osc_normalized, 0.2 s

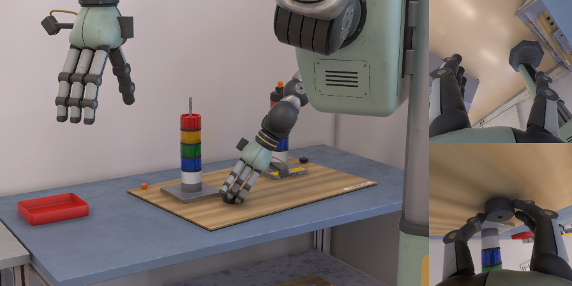R 424 -293 37, 49 21 -85, -25 96 9, 54, tips 0 -37 145, 23 29 147, 0 34 147, -23 101 131. L 338 446 406, 0 0 -100, 0 -100 0, 126, tips 0 76 145, 23 -74 147, 0 -74 147, -23 -74 147. Base. Camera -246 1357 608, 39 -89 -24, -92 -40 0

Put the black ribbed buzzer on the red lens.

[0.000, 0.000, 0.000, 0.000, 0.000, 0.000, 0.43, 0.000, 0.041, -0.006, 0.000, -0.025, -0.006, 0.000, -0.032, -0.001, 0.000, -0.038, 0.031, 0.000, 0.000, 0.000, 0.000, 0.000, 0.000, -1.00, 0.000, 0.000, 0.000, 0.000, 0.000, 0.000, 0.000, 0.000, 0.000, 0.000, 0.000, 0.000, 0.000, 0.000, 0.000]
